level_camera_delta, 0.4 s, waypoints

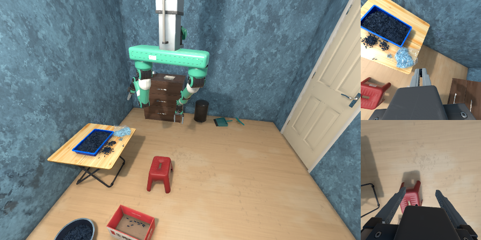R 27 948 1403, 0 100 0, 96 0 -29, 80. L -501 689 1412, -47 87 16, -31 -34 89, 6. Base. Camera 1587, 3 55 84, 100 -5 0

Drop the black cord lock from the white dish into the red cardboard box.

R500500501500500500500 L500500500500500500498 B380464539
